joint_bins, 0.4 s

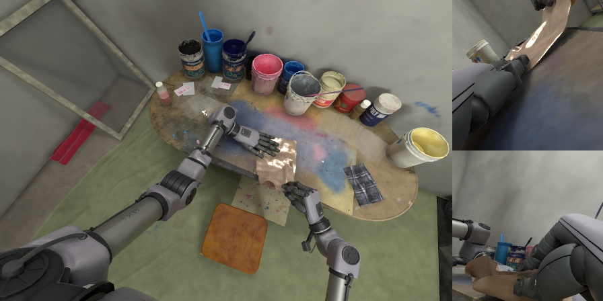R joints -11 15 111 105 -44 -57, 444 -102 559, 34 83 -43, 61 16 78, 0, tips 15 37 126, 21 50 126, 5 49 125, -12 43 56, -28 40 51. L joints 36 -3 56 57 -86 -86, 579 54 456, 4 -39 -92, -7 92 -39, 29, tips 55 -104 74, 30 -143 97, 5 -153 102, -20 -145 97, -45 -123 84. Torso joints 106. Base. Camera 216 25 1197, 39 18 -91, 42 -91 0

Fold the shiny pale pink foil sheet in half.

148 106 151 27 100 239 0 128 128 128 128 128 128 128 128 128 128 128 128 128 128 128 128 128 128 128 128 128 39 128 128 128 128 128 128 128 128 128 128 128 128 128 128 128 128 128 128 128
